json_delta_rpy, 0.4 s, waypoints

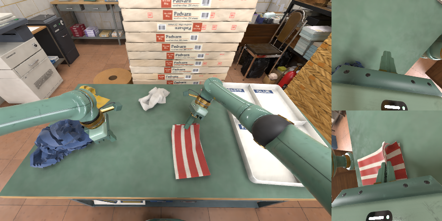R 511 -99 885, -41 49 -77, 89 4 -45, 3. L 409 212 943, 6 -16 -98, -94 -34 0, 0. Base. Head 0 48. Camera 130 0 1417, 67 0 -74, 0 -100 0

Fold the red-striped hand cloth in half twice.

{"right": {"position": {"x": 6.9, "y": 0.3, "z": -12.5}, "rotation": {"roll": -0.1, "pitch": -0.8, "yaw": 1.2}, "grip": 0.05}, "left": {"position": {"x": -0.1, "y": -0.2, "z": 0.0}}, "base": {"forward": -0.2, "left": 0.1, "turn_left": 0.0}, "head": {"pan": -0.1, "tilt": 0.0}}
